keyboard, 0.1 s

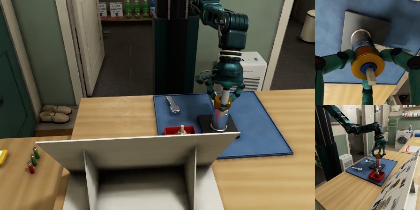R 210 530 763, 4 98 20, 18 -20 96, 47, tips 0 -31 152, 27 16 152, -28 16 153. Base. Camera 1546, 0 58 81, 100 0 0

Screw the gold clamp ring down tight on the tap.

> w1 e11 x16
